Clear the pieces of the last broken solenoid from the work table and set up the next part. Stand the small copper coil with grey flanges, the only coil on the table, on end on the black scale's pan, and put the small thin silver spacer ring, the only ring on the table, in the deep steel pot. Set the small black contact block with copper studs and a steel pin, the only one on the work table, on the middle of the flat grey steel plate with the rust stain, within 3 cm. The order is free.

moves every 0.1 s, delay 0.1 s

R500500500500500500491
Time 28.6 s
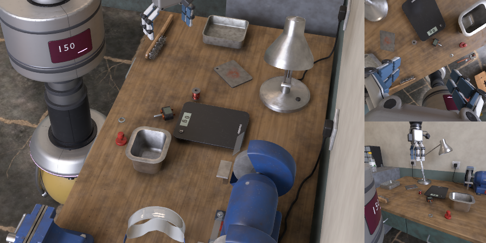C545 R492773624500600499415499447120e437653649

R495505496
R486512490500500500482
R475520483500499500500
R466526478500497500474
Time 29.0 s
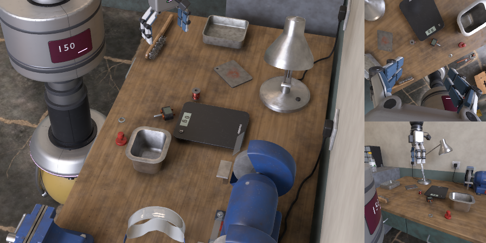C545 R490775622500600499415499447110e437654648

R461530476500495500500
R459531475500495500478
R459531474499495500500
R458530473499494500476
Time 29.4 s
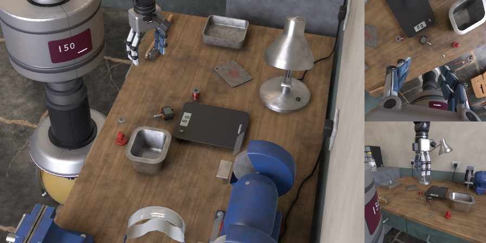C545 R474787612500600500418500442077e436656640

R460533473499494501500
R464536475500494501476
R471542479500494501500
R476547484499494500483
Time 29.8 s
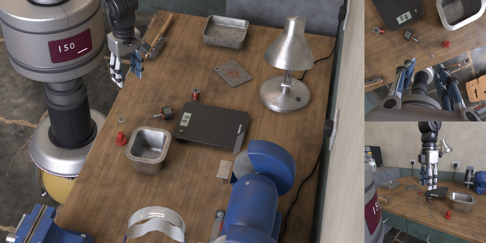C545 R459801601500600500423500436053e435661628

R484551490499495500500
R491554495499496500500
R497550498
R500541499499498500500
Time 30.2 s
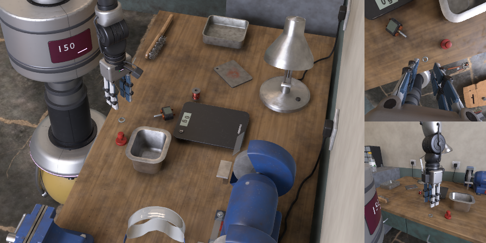C545 R454819598500600499427500431040e440675614

R500526500
R500512500
hold
hold
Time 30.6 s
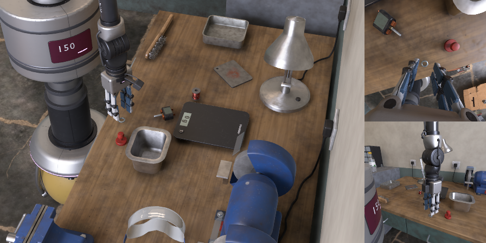C545 R454830598500600499428499430040e444686608

R500502500
R501512500
R501522499
R501525499
R500520498
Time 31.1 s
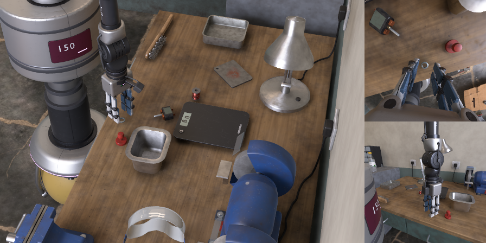C545 R454835597500600499428499430040e445689607

R500511499
hold
hold
R500503500500500500490
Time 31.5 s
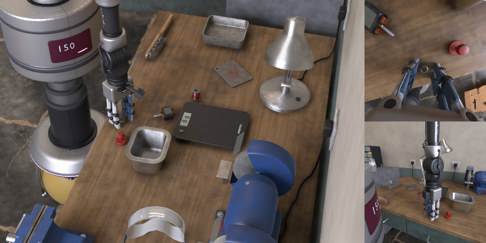C545 R454839597500600499428499430040e446694605

R500503500500500500490
R500503500500500500490
R500503500500500500490
R500503501500500500481
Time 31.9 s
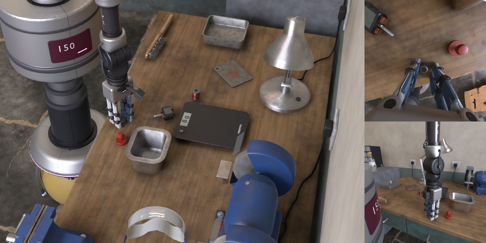C545 R454839597500600499428499430030e446694605

hold
hold
hold
hold
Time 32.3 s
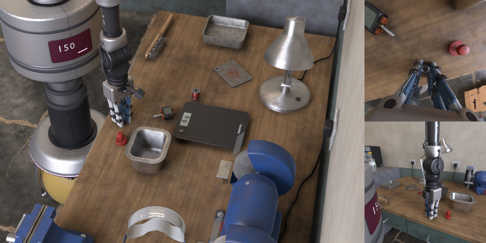C545 R454839597500600499428499430020e446694605

hold
R499491500
R499478500
R499462500500498500500
R500454499500495500500
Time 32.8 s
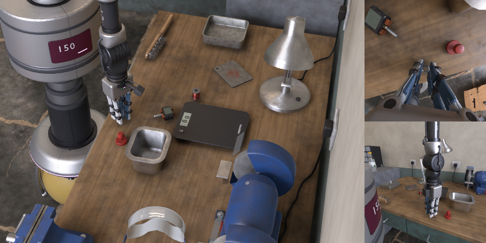C545 R454834597500600499429499430020e445691606

R504452492500490500500
R510455482500486500500
R516466470501483501500
R521478460501482501500
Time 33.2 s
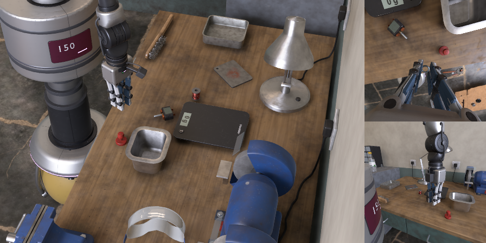C545 R456816593500600498439499420020e439676613

R524490453500482500500
R525496452500482500500
R525499453499482500500
R525500453499482499500
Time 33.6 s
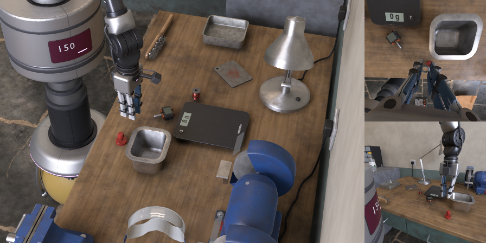C545 R465812575500600500461500408020e439678611

R524501454499485499500
R523503456500488499500
R518506465499493500500
R512509477499496500500
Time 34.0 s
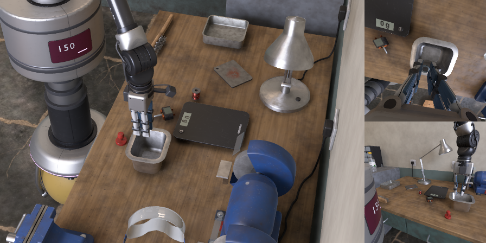C545 R475812558500600500479500402020e441688604

R506507489
R502503496
hold
hold
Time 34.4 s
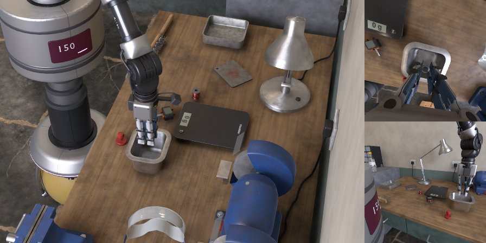C545 R477815554500600499482499402020e443695602

hold
R502510499
R503522498
R502534499
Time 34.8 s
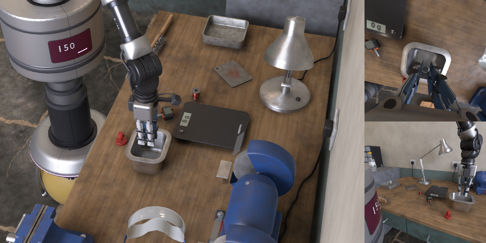C545 R477817554500600499481499402020e443695602

R501539499
R500539500
R500535500
R501527500
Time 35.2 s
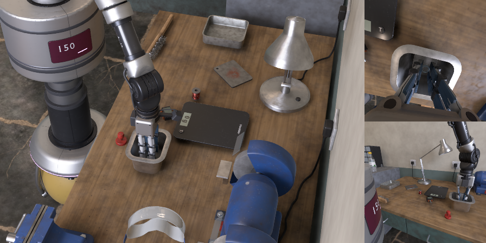C545 R478832553500600499481499402020e445706599

R501518499
R500509500
R500504500
hold
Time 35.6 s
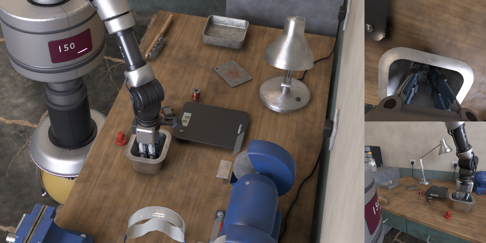C545 R478838553500600499481499402020e446713597

R500500500
hold
R500499500500500500514
R500500500500500500512
R500500500
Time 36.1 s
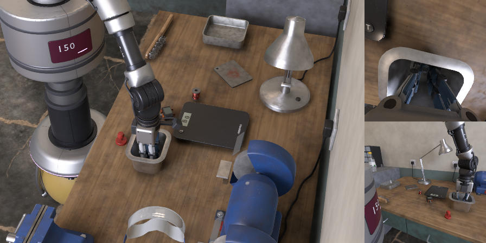C545 R478838553500600499481499402020e446713597

hold
hold
hold
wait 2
R500487500
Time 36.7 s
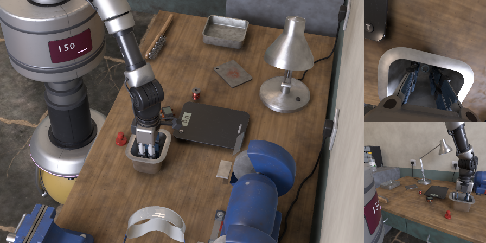C545 R478838553500600499481499402032e446713597

R500473501
R501457502
R501451507
R505452518
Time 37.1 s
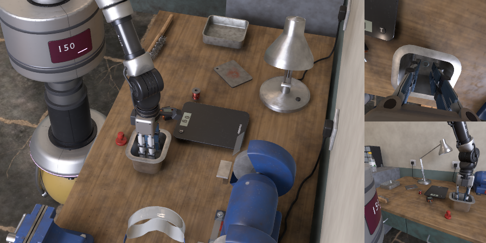C545 R478827554501600499481499402032e445706599

R508459532501498500508
R512473545501492500500
R514485552500487500515
R515494557500484501500
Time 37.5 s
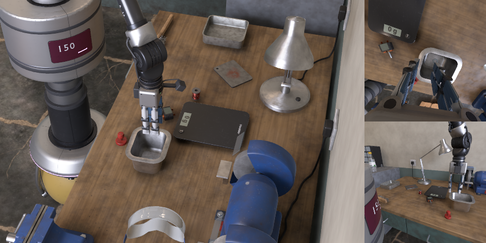C545 R481812567501600499488499401042e445689607

R515498558501483501511
R514503556501483500500
R514510553501483500500
R512523546501484500500
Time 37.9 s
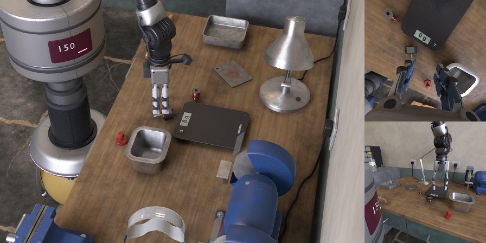C545 R486812589501600499510499401056e451681618

R510534537501486500500
R505538522501491500500
R502532508500495500500
R501519501
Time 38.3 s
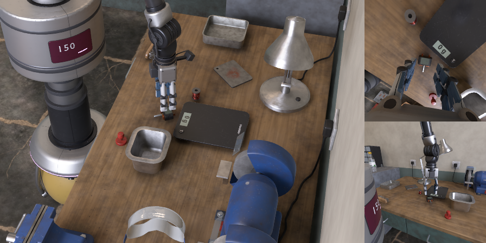C545 R489825602500600499527499404056e459686623

R500507500500500499500
R500500500
hold
hold
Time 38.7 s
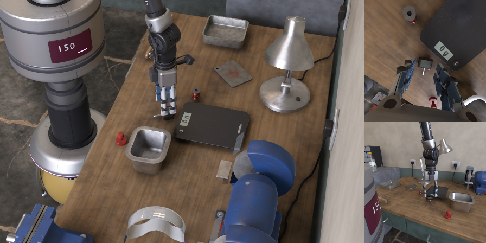C545 R489828602501600499527499404056e460690622

R500508500
R499515500
R499522500
R499521499
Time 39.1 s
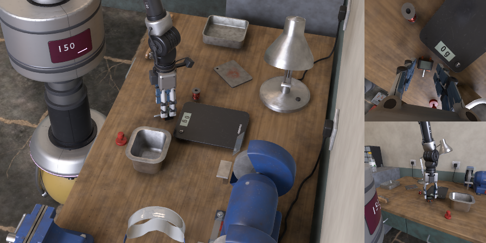C545 R489831602501600499527499404056e461692621

R499518500
R499513500
R500507500
hold
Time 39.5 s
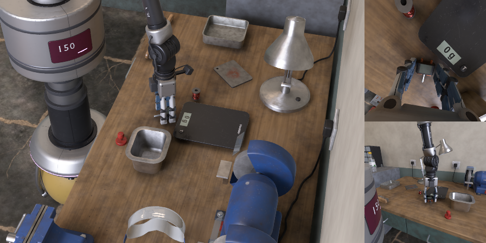C545 R488838602501600499527499404056e463698620

hold
hold
R500500500500500500482
hold
hold
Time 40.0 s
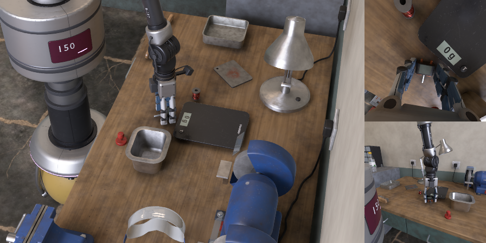C545 R489838602501600499527499404055e463698620

hold
hold
hold
hold
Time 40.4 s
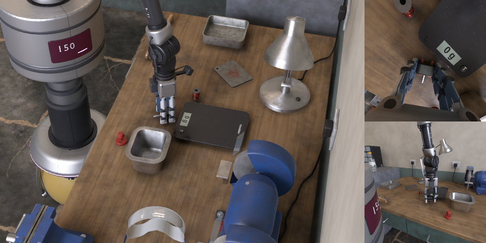C545 R488838602501600499527499404045e463698620

hold
R501488501
R503476503
R514468512500498500500
R526470523500496500500
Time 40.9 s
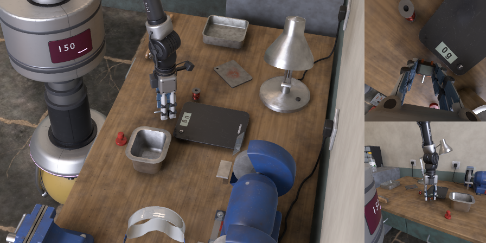C545 R489832602501600499527499404045e462695621

R537478531500492501500
R541487536500489500500
R542494537501487500500
R543498538501486500500
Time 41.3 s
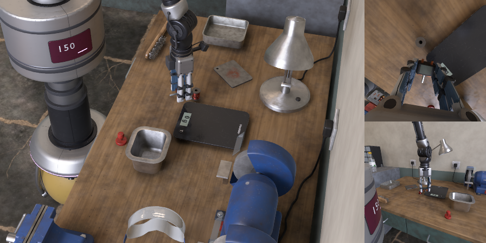C545 R503825615501600499538499408045e466689631

R545498537500486500500
R545499537500486499500
R544499537500486499500
R544500538501485499500
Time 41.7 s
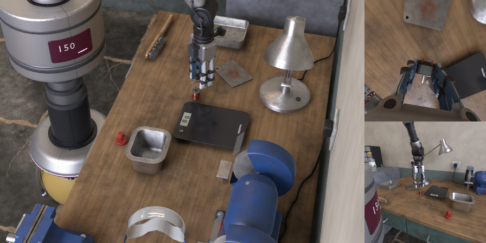C545 R520824630501600499555499416045e473694643

R544500538501485499500
R544501538501486499500
R543502538500489499500
R539505536500491500500
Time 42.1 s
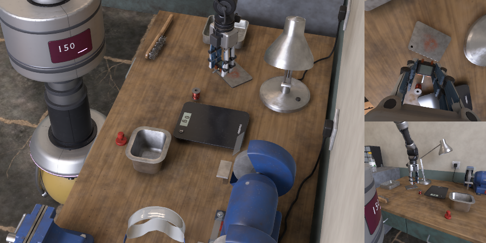C545 R535824643501600500569499427045e479702653

R530510528
R519514517500498499500
R509511508
hold
